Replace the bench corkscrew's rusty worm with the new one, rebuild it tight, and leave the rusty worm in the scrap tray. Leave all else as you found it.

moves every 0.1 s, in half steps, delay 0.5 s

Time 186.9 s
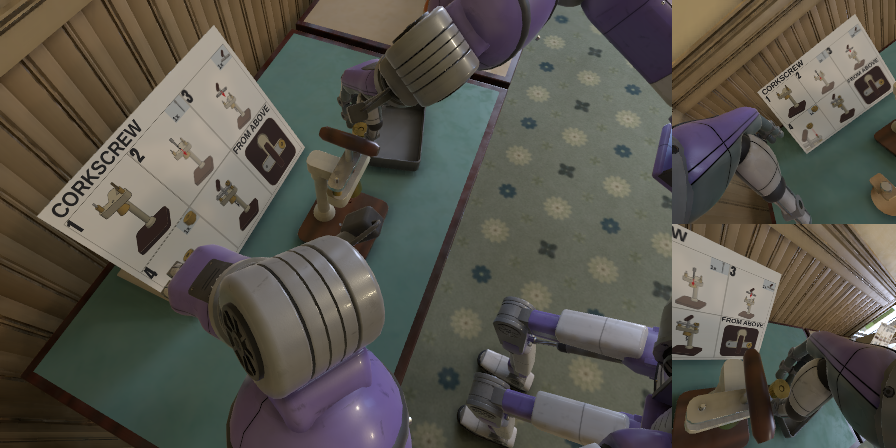C562 R508616353500600500457500590023t515528624i524566625m506565626r490540566e576570379 L473602281500600500587500450096t515512623i521394624m504394625r487393622e505611223

R502498500500416500500t501515496m500492497r500500497
R502496500498414500500t501516495i499492498m500491497r500500497
R502496500498420501500t501518494i499490497m500490496r500500497
R500498500500450502500t502519494r500500497
Rr500501497
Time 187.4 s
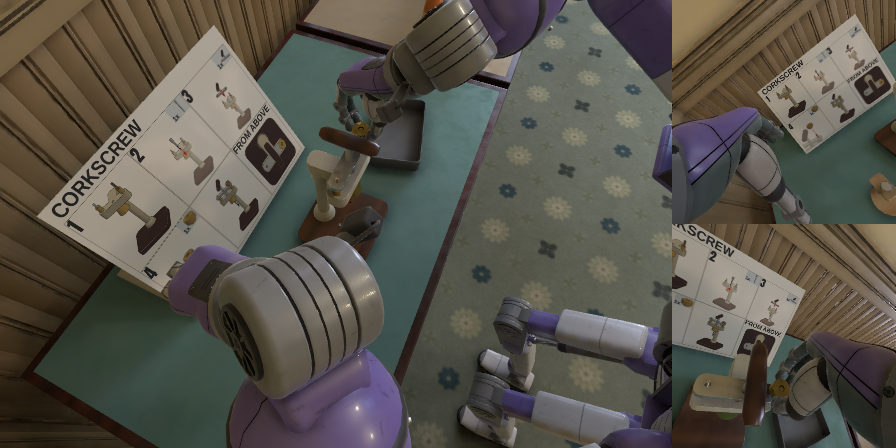C562 R508616353500600501423500564020t515530624i523565625m506564625r490540564e584572387 L473602281500600500587500450096t515512623i521394624m504394625r487393622e505611223

Rr500501497
hold
hold
R500494498r500501499
R500486498
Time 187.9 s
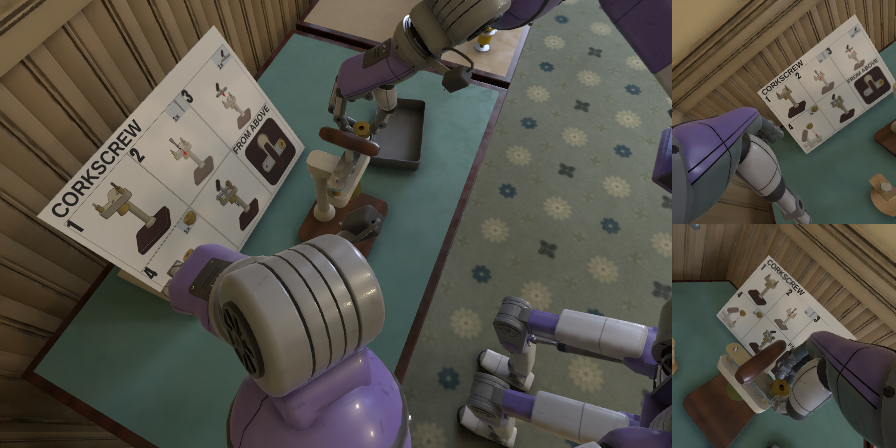C562 R508615353500600501401499514019t515530624i524565625m507564625r490540559e593578394 L473602281500600500587500450096t515512623i521394624m504394625r487393622e505611223

R500474498
R503466497r499501499
R514472501500504500500
R531480510500508500500
R555494518500514500500e545488517
R570506524500520500500
